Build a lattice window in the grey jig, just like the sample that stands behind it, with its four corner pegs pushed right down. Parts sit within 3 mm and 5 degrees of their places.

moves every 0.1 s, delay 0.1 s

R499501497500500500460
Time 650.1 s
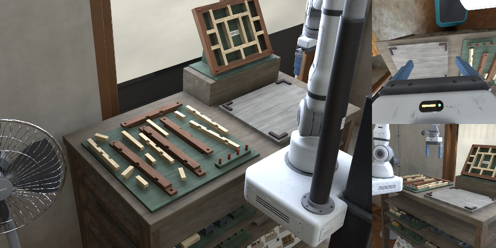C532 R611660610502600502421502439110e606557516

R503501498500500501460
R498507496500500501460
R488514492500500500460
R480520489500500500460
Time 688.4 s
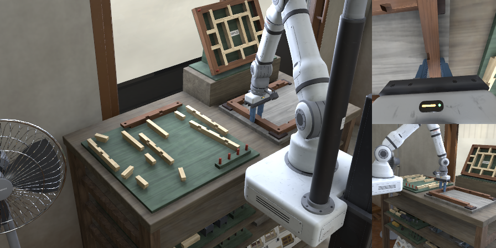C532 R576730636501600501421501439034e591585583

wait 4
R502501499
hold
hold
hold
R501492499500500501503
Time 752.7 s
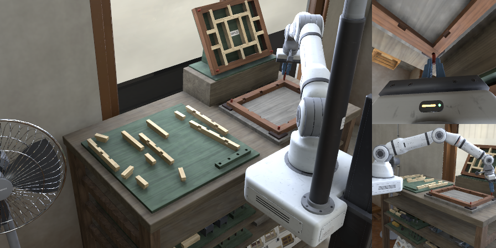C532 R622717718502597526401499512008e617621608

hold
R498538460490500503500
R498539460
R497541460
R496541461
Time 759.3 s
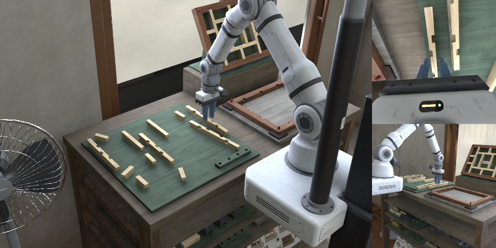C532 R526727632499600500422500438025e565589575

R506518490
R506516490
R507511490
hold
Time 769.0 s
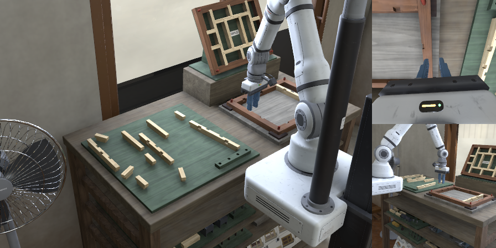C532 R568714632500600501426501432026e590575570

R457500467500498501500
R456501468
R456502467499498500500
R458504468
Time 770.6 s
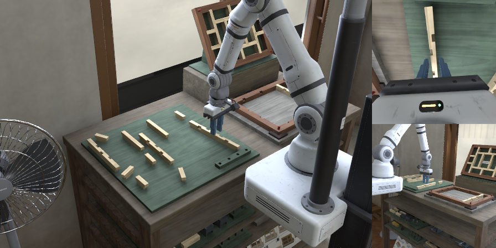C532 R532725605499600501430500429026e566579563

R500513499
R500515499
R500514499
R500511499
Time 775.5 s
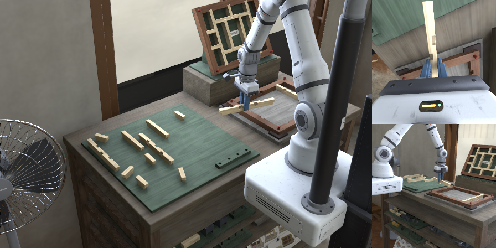C532 R563714633501600500466501594015e587576571

R513500508500519500500
R513500508500519500500
R512500509500519500500
R512500509501519501500
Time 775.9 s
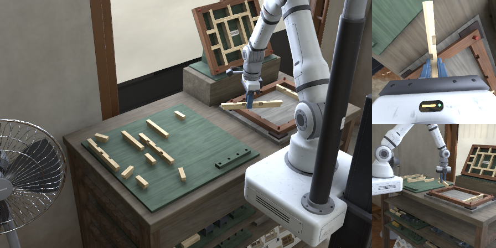C532 R568715637501600499493501600015e589577573

R513499509501519501500
R513499508500519500500
R513500508500519500500
R513501508500519500500
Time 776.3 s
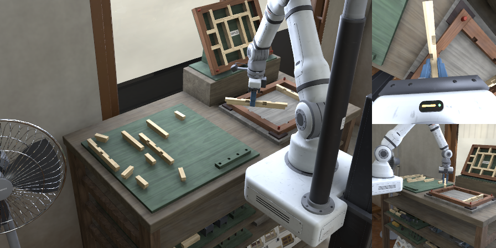C532 R572714641501600499521500598015e592578575

R513501508500518500500
R513501507500518500500
R513501507500519500500
R513501508500519501500
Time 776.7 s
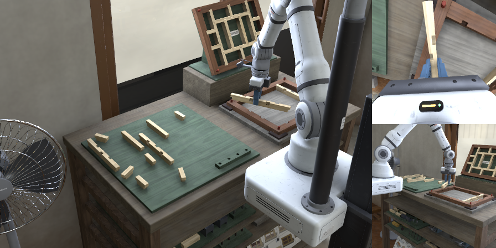C532 R577715645501600499547500588015e594580578

R513502508500519501500
R512504507500519500500
R511505506500517500500
R510506505501514500500
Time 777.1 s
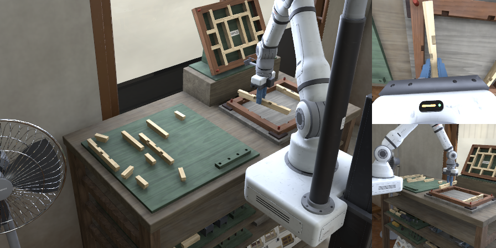C532 R582716649500600499570500572015e597581580

R508510503501510500500
R506514501500506500500
R504514501500503501500
R503510500
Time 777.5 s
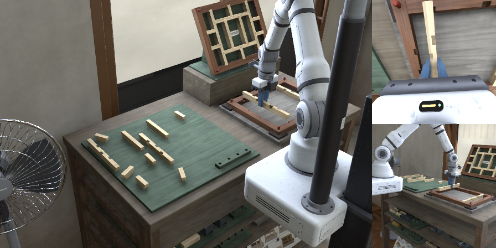C532 R584721650500600499578500562015e598584583

R502505499
R501501499500500500500
hold
hold
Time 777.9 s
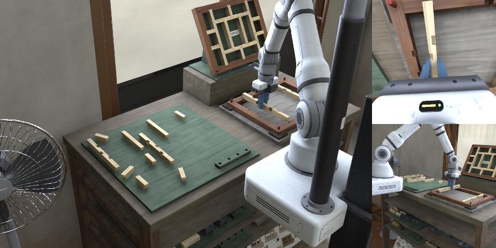C532 R585723650500600500579500561015e598586585

hold
hold
R502500499
hold
hold
R502500499
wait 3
R501501500
R501502500
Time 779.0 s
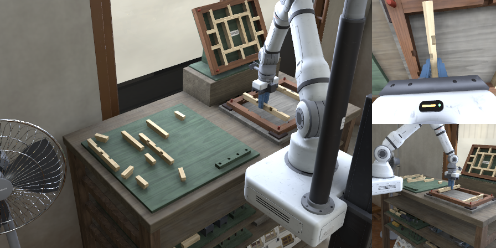C532 R585723650500600500579500561015e598586585

R501504500
R502505499500499500500
R502506499
R502506498499500500500
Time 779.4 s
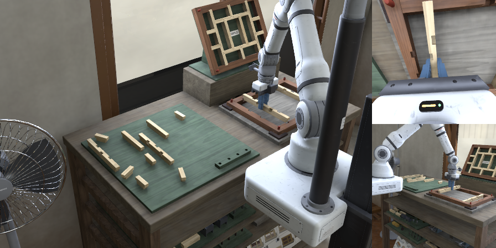C532 R585724651501600500578500562015e598587586

R501505498
R501504498499500500500
R501504499
hold
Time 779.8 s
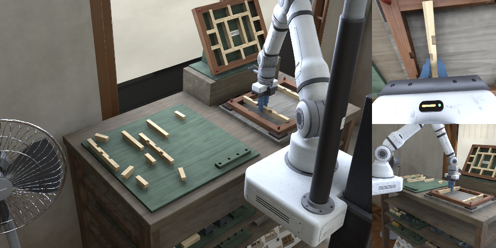C532 R585726650501600498579500562015e597588587

R501502500
R501501500
R501502500501500501500
R501503500
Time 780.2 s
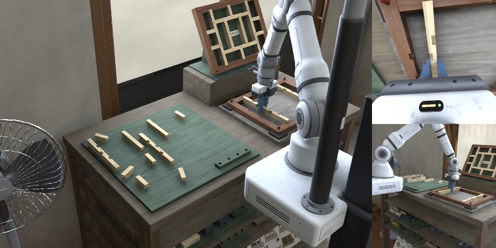C532 R585727651501600498579500562015e597589588

R501505499501500501500
R501506499
R502507498
R502505498
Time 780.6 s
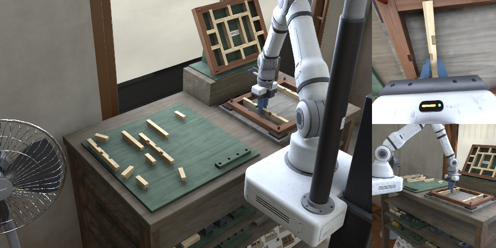C532 R585729651501600500579500562015e597590589

hold
hold
R501501499500500500514
R501501499500500500508
hold
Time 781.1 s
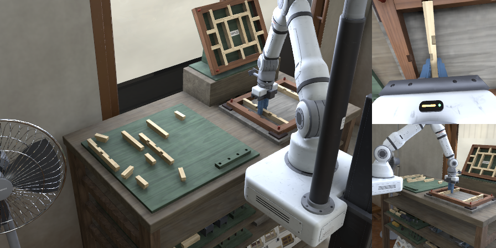C532 R585730651501600500579499562017e597590589

hold
hold
hold
hold
hold
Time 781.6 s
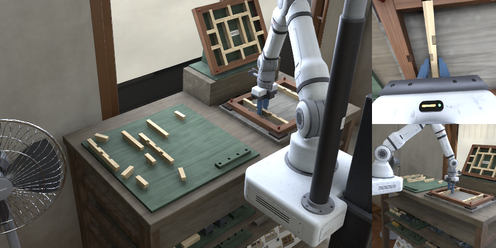C532 R585730651501600500579499562023e597590589

R501492499
R500483498500499501503
R496473495500497501500
R489469491500495501500
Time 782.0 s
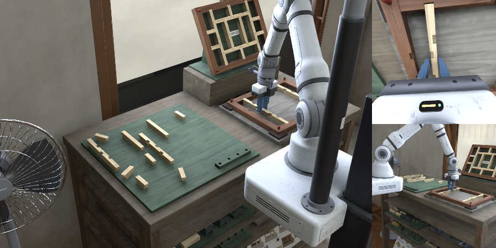C532 R585726650500600500578500562023e597588587

R476472481500490500500
R464479472500485500500
R457488467499482500500
R455494466499481501500
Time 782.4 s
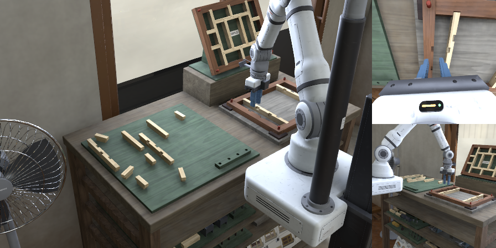C532 R573715642501600500567499574026e593580577

R455498465499481501500
R455499465500480501500
R455500464500480500500
R455501463499481500500
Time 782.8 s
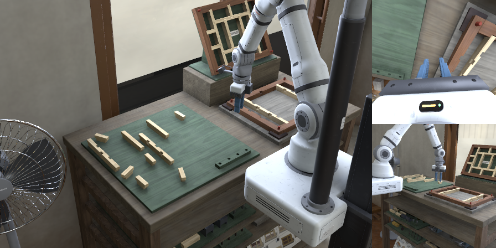C532 R554714627501600500544500590026e584576569

R455501463499481500500
R455501463499481501500
R455500463499481501500
R455500463500481500500
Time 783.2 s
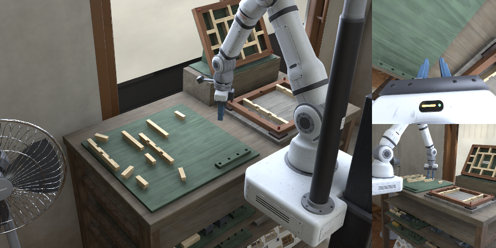C532 R534714613501600500517500599026e573574561

R455501463500481500500
R454501463500481500500
R454501464499481500500
R454500464499481500500
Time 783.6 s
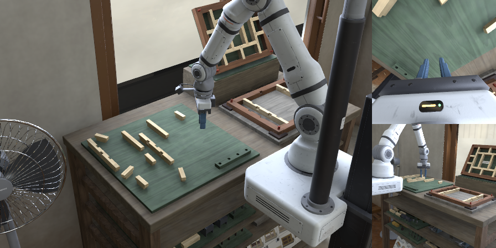C532 R515714598501600500489500599026e564575554

R454500465500482501500
R454500465500482501500
R453501464500481500500
R453501464500481500500
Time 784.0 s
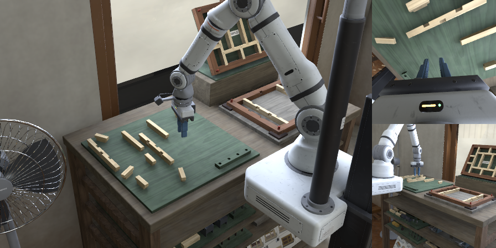C532 R496714584501600500463500593026e554577546

R453500464500481500500
R454500464500481500500
R454501464500481501500
R454502463500481501500
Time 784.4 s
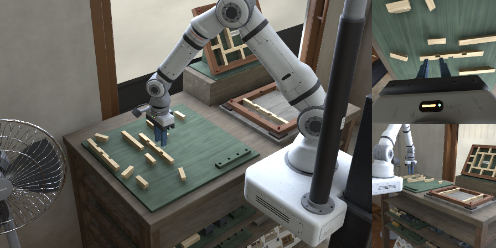C532 R477714569501600500438500579026e544582538

R454503463500481500500
R455505464500482500500
R461509467500484500500
R469512473500487500500
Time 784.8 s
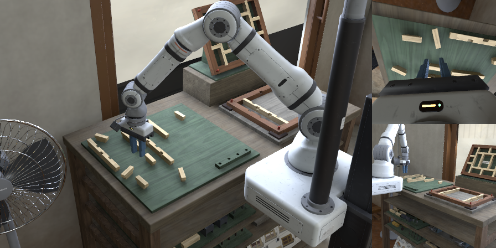C532 R458715555501600500419501559026e534589531

R481517482500492500500
R492521491501496500500
R499519496
R501513497
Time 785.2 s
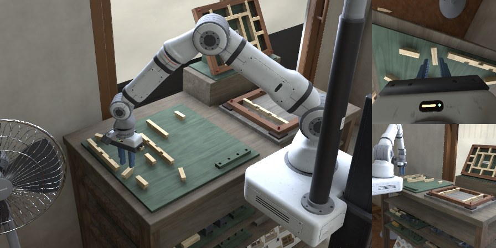C532 R451722549501600500413501550026e527597527

R501507497
hold
hold
hold
hold
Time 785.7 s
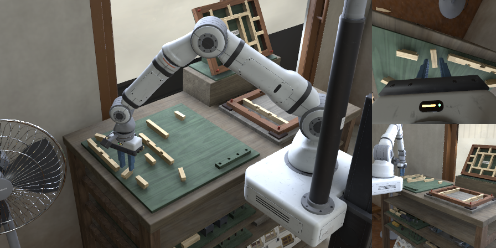C532 R451724549500600500413500550026e525599527

R503506498
R503510498
R503514498500500499500
R503516498
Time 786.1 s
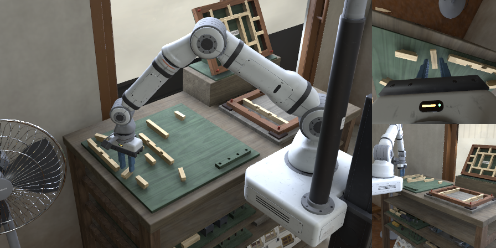C532 R451727549500600500413500550026e525600528

R503516498
R503513498
R503509498
hold
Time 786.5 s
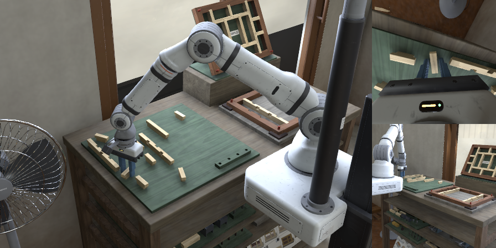C532 R451732549501600500413500550026e523603528

hold
hold
R503502497500500499474
hold
hold
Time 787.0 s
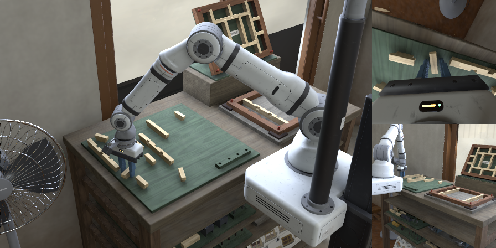C532 R451732549500600500413501550026e522603528

hold
hold
hold
hold
hold
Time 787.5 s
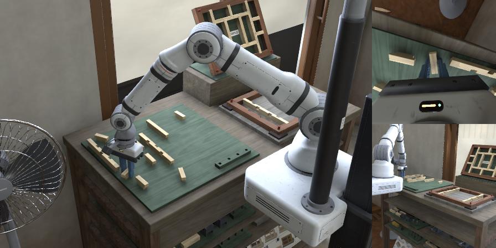C532 R451732549500600500413501550016e522603529

hold
hold
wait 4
R503503497
hold
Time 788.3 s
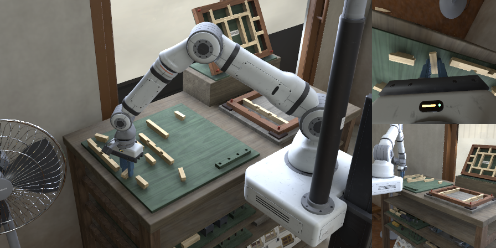C532 R451732549500600500413501550015e522603529

hold
R503495497
R504486498
R506475499
R511470503
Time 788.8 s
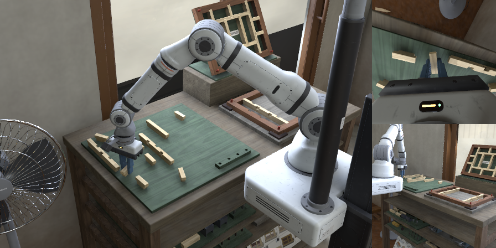C532 R451728549500600500413500550015e524601528

R522471513501502499500
R535477522501503499500
R542486529500504500500
R544493531500504499500
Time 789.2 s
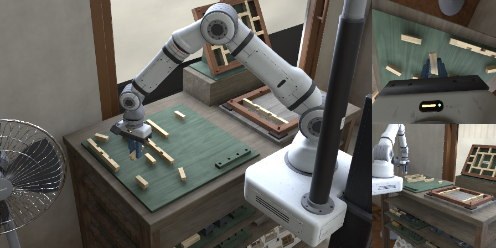C532 R460716557499600500415499552015e532591530

R545498532500504499500
R545500531501504499500
R545501531501504499500
R544501531501504499500
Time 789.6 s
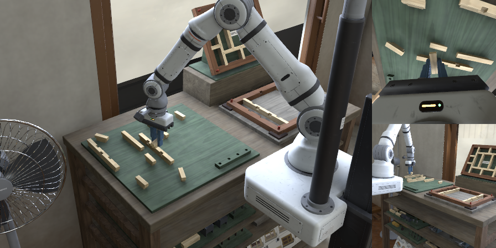C532 R478714572499600500418499557015e543583538

R544501531500504499500
R545501531500504499500
R544501531501504499500
R545501531501504499500
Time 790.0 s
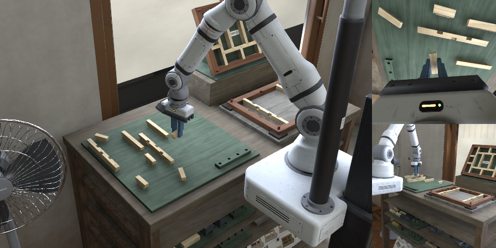C532 R496714586499600500421500561015e552578546

R545501531500504499500
R545501531500504499500
R545501531500504499500
R545501530500503499500
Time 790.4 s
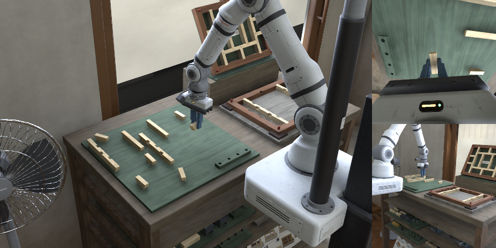C532 R514715601499600500425500566015e561576553

R545500530500503499500
R545501531500504499500
R545501531500504499500
R545501531500504499500
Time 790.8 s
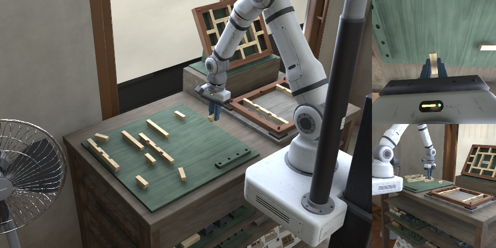C532 R532715615500600500428500570015e570575561

R544500531500504500500
R544501531500504500500
R545501531500504500500
R544501532500503500500
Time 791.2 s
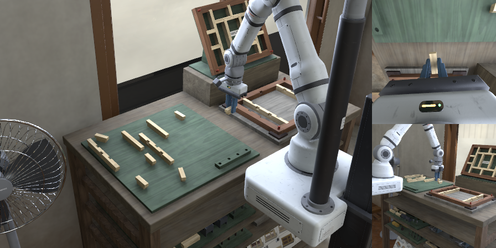C532 R550715629500600500432500574015e580577568

R544502532500503500500
R543504532500504500500
R539506528500504499500
R533508524
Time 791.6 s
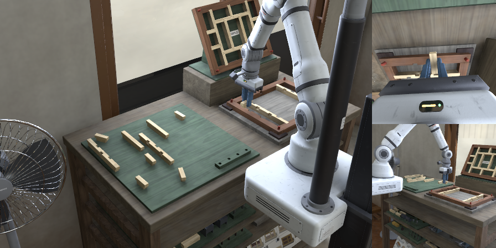C532 R568716643499600499437500577015e589580576

R523512516501501500500
R514516509
R506515503500501500500
R502510500
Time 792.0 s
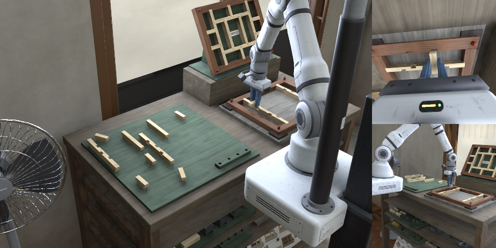C532 R576721650500600500438500579015e593585583

R501505499
hold
hold
hold
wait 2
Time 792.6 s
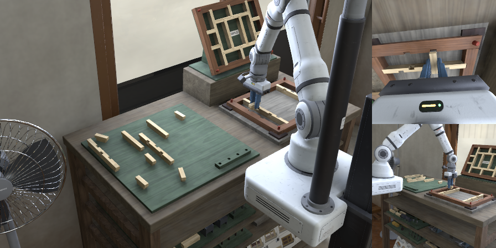C532 R576723651500600500439500579015e593586585

R501500497
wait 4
R501502498500501501500
R501503498
R502504498501501500500
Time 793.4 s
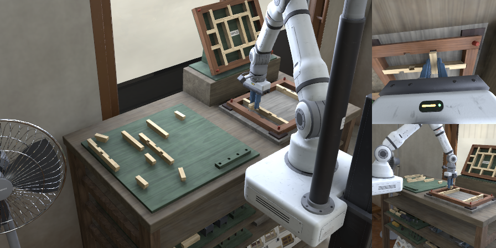C532 R576723650500600500439500579015e593586585

R502505498501500498500
R501506498502500497500
R501506499502500497500
R502505498502500497500
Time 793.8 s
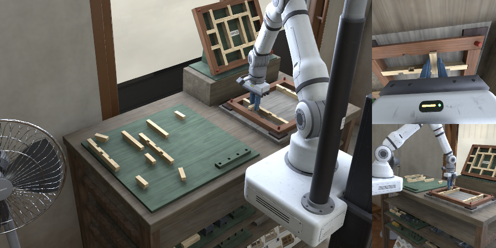C532 R576725650503600502440500580015e592587585

R503505499502500498500
R503504498
R502504498
R500502497
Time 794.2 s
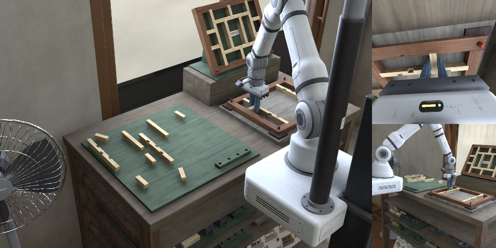C532 R576726650506600505440500580015e591588586

R500503497498499501500
R500504497496499504500
R500504497496500505500
hold
hold
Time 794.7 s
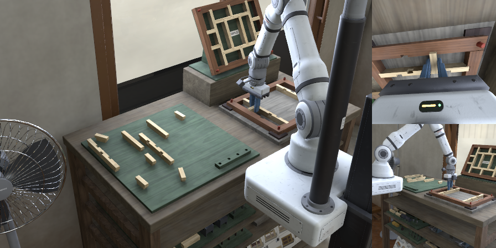C532 R576727650502600501440500580015e592589587

hold
R501502498501500499500
R502499498502500497500
R502498499503500496500
